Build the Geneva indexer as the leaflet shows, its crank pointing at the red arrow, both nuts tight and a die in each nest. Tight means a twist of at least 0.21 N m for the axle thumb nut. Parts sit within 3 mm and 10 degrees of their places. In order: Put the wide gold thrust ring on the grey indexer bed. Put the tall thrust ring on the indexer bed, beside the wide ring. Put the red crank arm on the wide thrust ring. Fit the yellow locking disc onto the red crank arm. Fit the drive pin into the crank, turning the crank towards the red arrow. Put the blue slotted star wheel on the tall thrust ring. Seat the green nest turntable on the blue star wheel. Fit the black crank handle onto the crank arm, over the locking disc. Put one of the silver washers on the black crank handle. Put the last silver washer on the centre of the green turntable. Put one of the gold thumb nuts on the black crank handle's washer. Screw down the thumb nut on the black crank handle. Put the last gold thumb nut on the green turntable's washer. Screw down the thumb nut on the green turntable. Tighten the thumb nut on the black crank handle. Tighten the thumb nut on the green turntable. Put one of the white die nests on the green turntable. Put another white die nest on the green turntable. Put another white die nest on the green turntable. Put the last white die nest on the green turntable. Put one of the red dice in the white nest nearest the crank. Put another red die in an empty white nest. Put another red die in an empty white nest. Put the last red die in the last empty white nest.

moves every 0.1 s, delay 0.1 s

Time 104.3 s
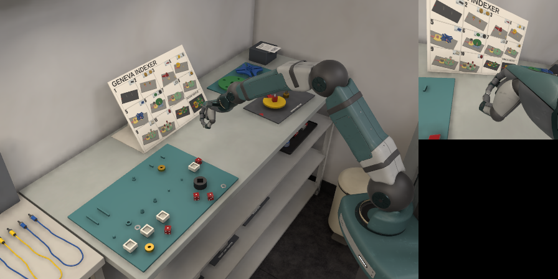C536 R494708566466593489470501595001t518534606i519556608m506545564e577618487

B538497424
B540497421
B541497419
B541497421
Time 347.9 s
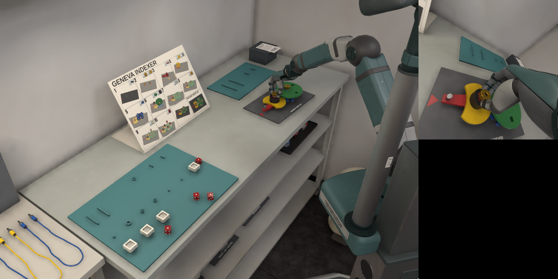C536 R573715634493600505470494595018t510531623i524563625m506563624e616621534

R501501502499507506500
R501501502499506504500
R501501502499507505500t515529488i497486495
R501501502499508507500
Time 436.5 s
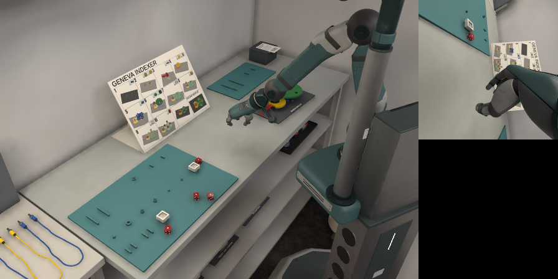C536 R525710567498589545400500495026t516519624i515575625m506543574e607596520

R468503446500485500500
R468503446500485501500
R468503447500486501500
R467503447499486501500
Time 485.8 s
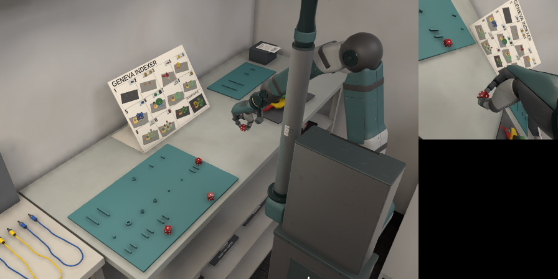C536 R533705560514597522416500554006t516532624i515561625m506545563e592597480

B567500501
B565500500
B560500500
B553500500
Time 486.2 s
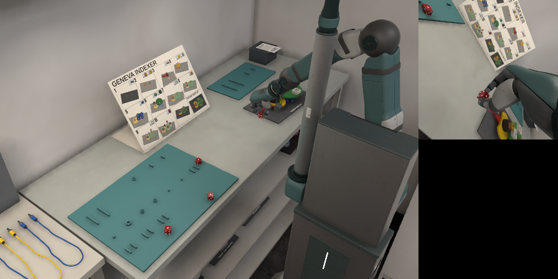C536 R549705578514597522416500554006t516532624i515561625m506545563e611597501

B544500501
B534500501
B522500500
Rt500510497 B511500500
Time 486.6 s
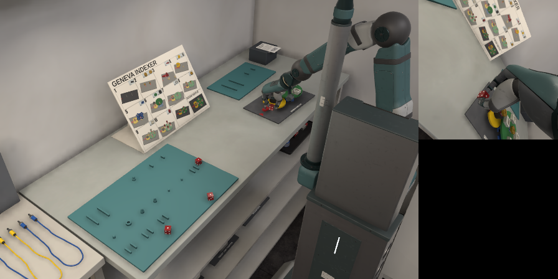C536 R563705594514597522415500553006t516532624i515561625m506545563e624597516

hold
hold
hold
hold
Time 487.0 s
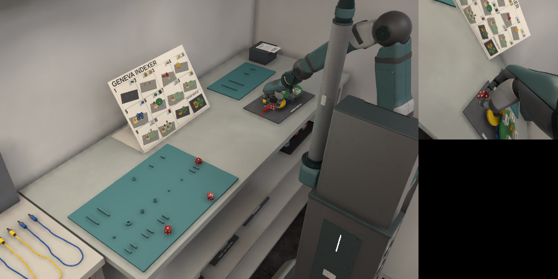C536 R564705595514597522415500553006t516532624i515561625m506545563e625597518

hold
hold
R504500511500502500500
R508501524500505500500
R512502538500507500500
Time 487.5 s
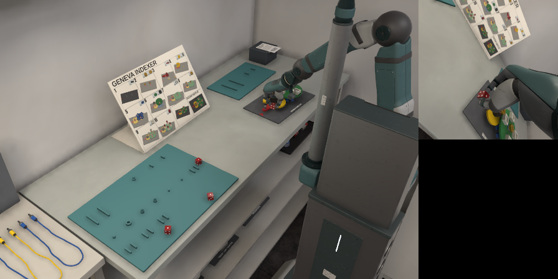C536 R564705596514597522416500554006t516532624i515561625m506545563e625597518

R515502546500508500500
R517501551501509500500
R518501552501508500500
R519501551501508500500
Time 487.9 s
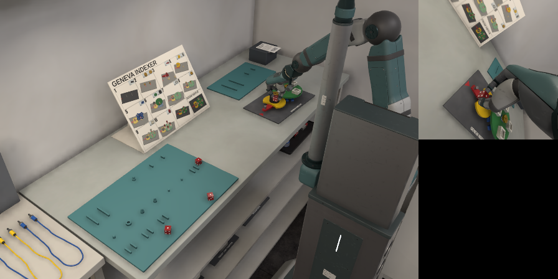C536 R570705614517597520423500564006t516532624i515561625m506545563e622600528

R519502551501507500500
R518503551501507500500
R517504548501506500500
R512509532
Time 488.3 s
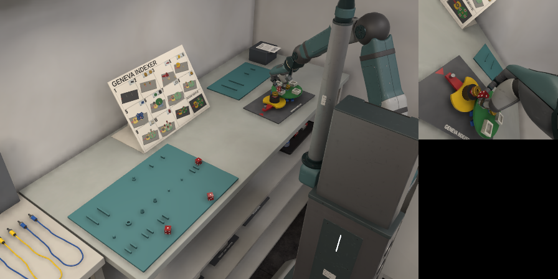C536 R577706635519596518430500572006t516532624i515561625m506545563e620606540

R507512514501501500500
R503510503
R501506501
hold
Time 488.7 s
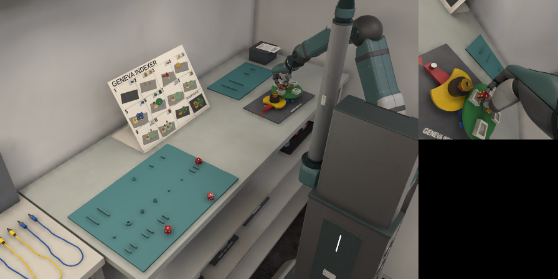C536 R580711644520596518433500574006t516532624i515561625m506545563e620610547

R501501500500500500500
hold
hold
R500500500
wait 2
R499502499500498499500
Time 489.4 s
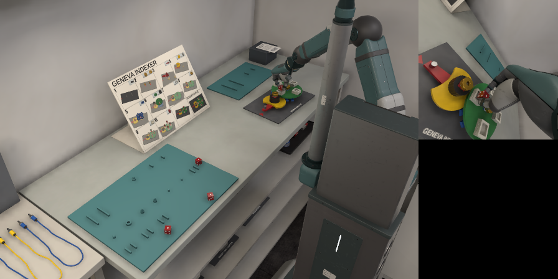C536 R580711644520596518433500574006t516532624i515561625m506545563e620611547

R499503499501497498500
R499504499
R500504499500499499500t499510497
R500503500
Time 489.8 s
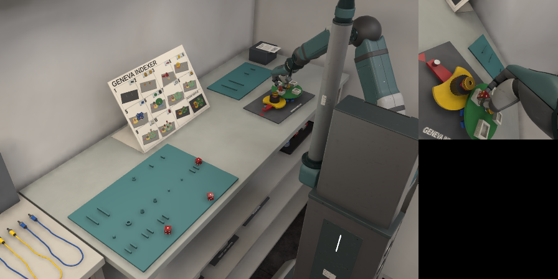C536 R580713644521596520431501572006t516532624i515561625m506545563e619611548

R500501500
hold
hold
hold
R500502500
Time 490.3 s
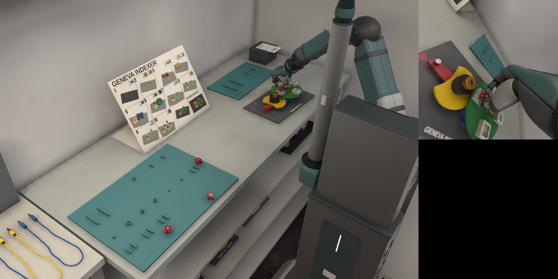C536 R580713643522596519431501572006t514532624i515561625m506545563e619611548

R501503499t501508498i501493498
Rt500503499i500497499
Rt500499500i500501500
Rt500497500i500503500
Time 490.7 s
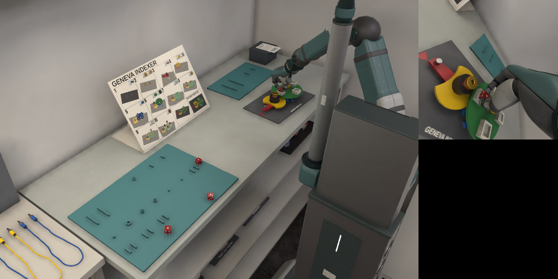C536 R580714643522596520431501572007t514532624i515562625m506545563e619611548

Rt500495500i500505500
hold
hold
Ri500502500
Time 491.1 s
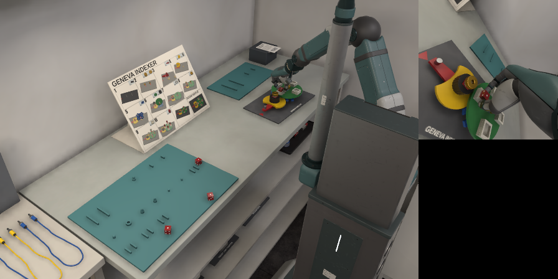C536 R580714643522596519431501572013t514527624i515565625m506545563e619611548

Ri500502500
hold
hold
hold
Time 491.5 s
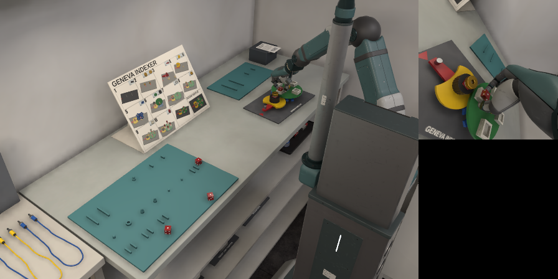C536 R580714643522596519431501572015t514526624i515567625m506545563e619611548

R500495500
R500488500
R503480503500501500500m500499502
R506477506t501499500m500499506
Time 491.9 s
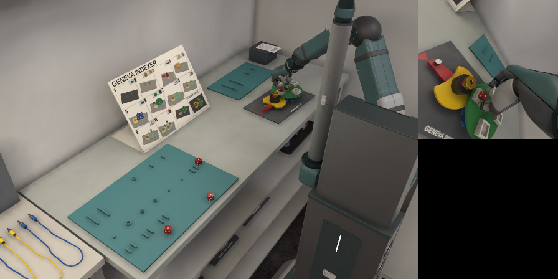C536 R580712643522596519431501572015t514526624i515568625m506545563e619611547

R509482509500502500500
R510491509500503500500
R508497508m500500502
R505499505m500500502
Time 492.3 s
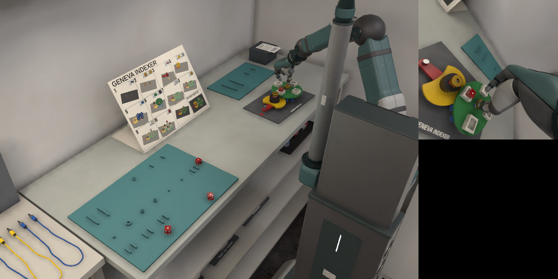C536 R583705646522596519433501574016t515525624i515568625m506544568e621609546

Rm500500502
Rm500500502
Rm500500502
Rm500500502
Rm500500502
Rm500500502
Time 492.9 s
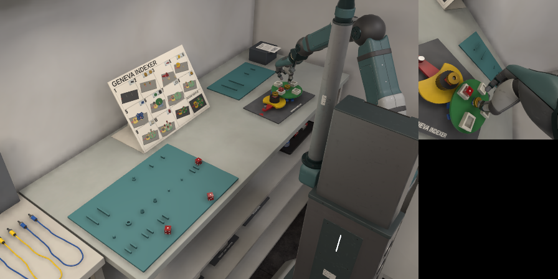C536 R585705648522596519433501574015t515525624i515568625m506543573e622610547

Rm500500502
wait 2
B495500505
B485500513
R499499499 B473499523
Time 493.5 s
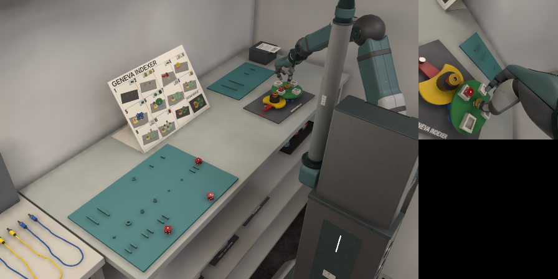C536 R583705647522596519433501574015t515525624i515568625m506543574e621610546

R498498498 B462499532
B453498539
R500499499 B445498545
B439497551
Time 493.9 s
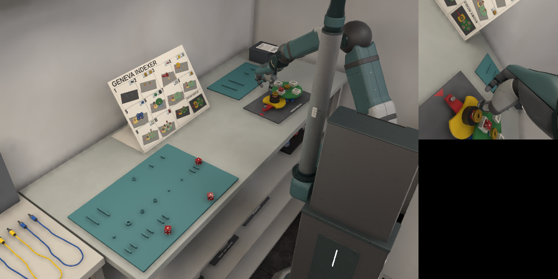C536 R556705628520596521425501567015t515525624i515568625m506543574e607610534

B434497554
R500500499 B432497557
B432497556
B434496556
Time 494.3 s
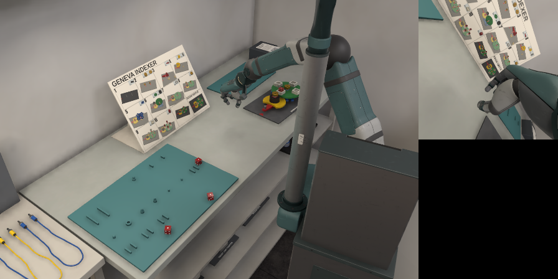C536 R518705592517596524416501554015t515525624i515568625m506543574e584610508

B437497553
B442497547
B449498541
B459498534
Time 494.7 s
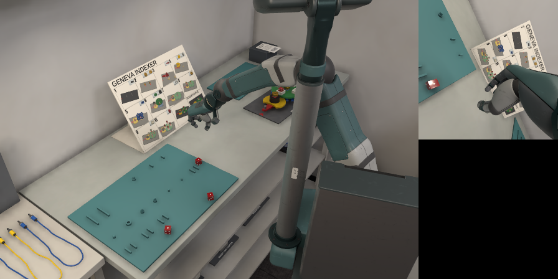C536 R488705553513596526408501540015t515525624i515568625m506543574e565610479

R501500502 B469499525
B480499516
R501500502 B491499507
hold
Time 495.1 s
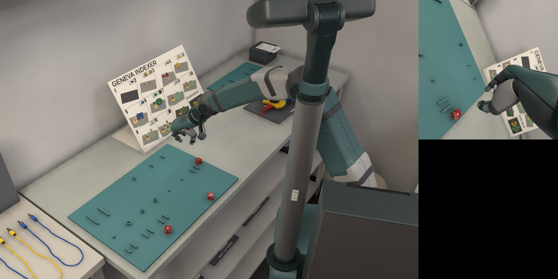C536 R477704534511596527406501534015t515525624i515568625m506543574e558610463

hold
hold
hold
R503501495498503502500t501498500i500502500 B500500500
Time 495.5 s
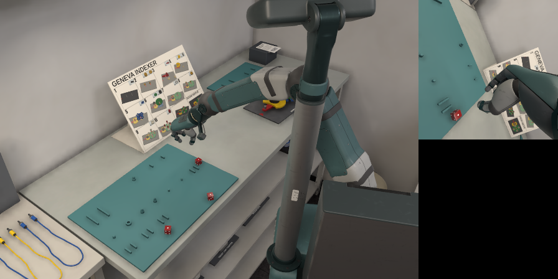C536 R477704535511596527406501534015t515525624i515568625m506543574e557610463

R507503490496507505500
R510505483494510507500t500499500
R512506480493512508500
R512506478492513509500
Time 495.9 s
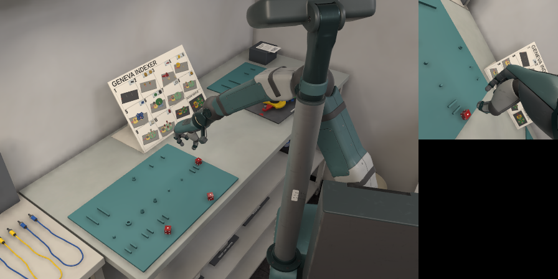C536 R480706529506598520411497545018t515524624i516570625m506543574e559608461

R513506477492514510500
R513507477491514510500
R513507478491513510500
R512506478491513509500
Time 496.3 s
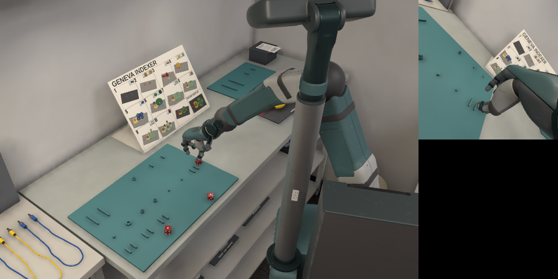C536 R485709519494600508422491562018t515524624i516570625m506543574e564604456

R513507477491513509500
R513507477491513510500
R514507477491512510500
R514508476491512510500
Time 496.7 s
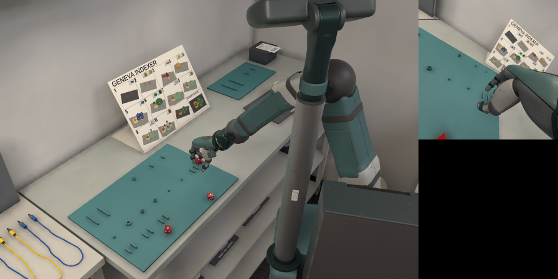C536 R490712509480598497437489577018t515524624i516570625m506543574e568601452

R513508476490512510500
R513508476490512510500
R513507476490512510500
R514508476490511510500
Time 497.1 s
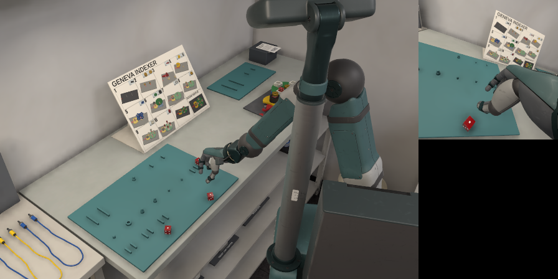C536 R495715499464593489454493588018t515524624i516570625m506543574e571599449

R513509477490511509500
R509511483492508507500
R504513489495505505500
R502510494
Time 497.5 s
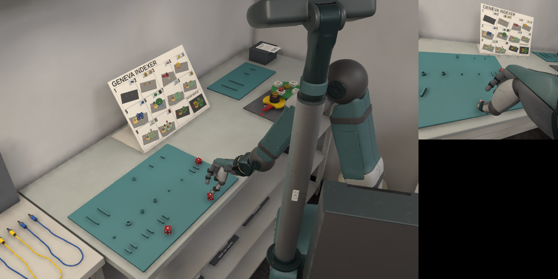C536 R499719491452586484467499594018t515524624i516570625m506543574e572599447

R502505497
hold
hold
hold
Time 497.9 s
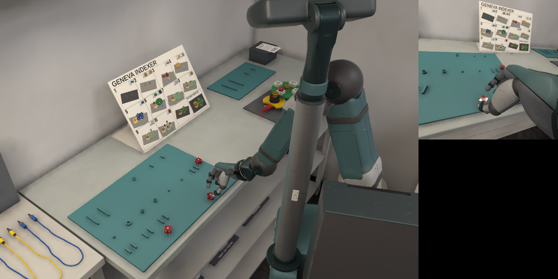C536 R500721489450585483468500595018t515524624i516570625m506543574e570599448

R499505500
R499510500
R499512500
R501512500
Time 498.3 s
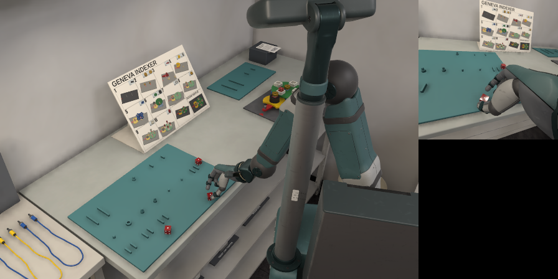C536 R499723490450585483468500595018t515524624i516570625m506543574e568600449

R501508499
R502504499
hold
hold
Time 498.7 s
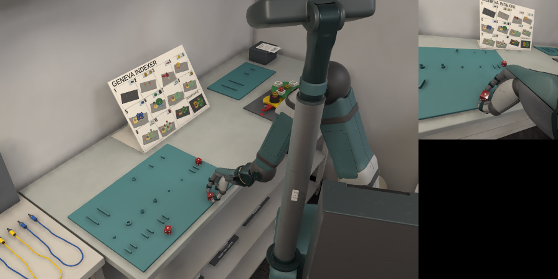C536 R500726489450585483468500595018t515524624i516570625m506543574e565602452

Rt500505500i500496500
Rt500511500i500490500
R500500500t500511500i500489500
Rt501500500i500498500
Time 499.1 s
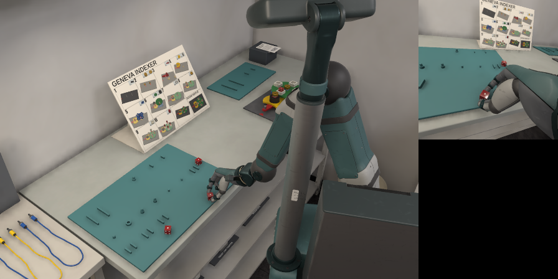C536 R500726489450585483468500595008t515531624i515564625m506543574e565602452

Rt501503499i501497499m500500499
Rt501507497i501493497m500500497
Rt500510497i501492497
Ri501492498m500500497
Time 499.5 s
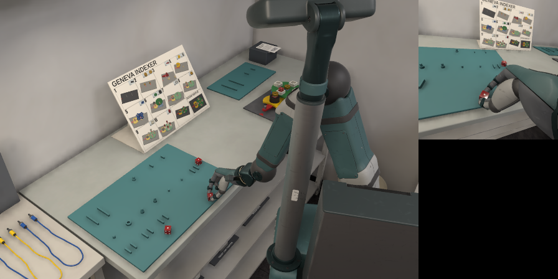C536 R500726489450585483468500595006t516532624i516562625m506544572e565602452

Rm500500497
Ri501492498m500500497
Rm500500497
R500499500
R499495501m500500497
